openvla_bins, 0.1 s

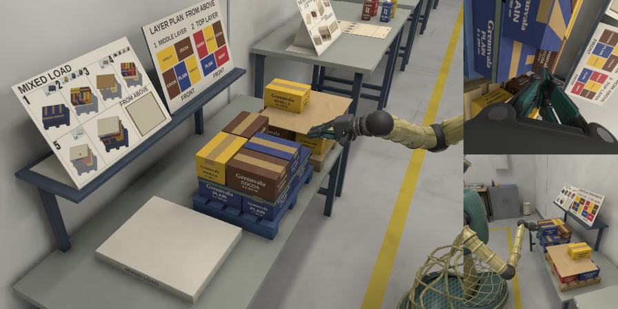R 292 -79 1478, -81 8 58, -35 -86 -36, 0. Base. Camera 1040, 0 -83 -56

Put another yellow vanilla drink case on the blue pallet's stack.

128 114 142 125 131 123 1 128 128 128
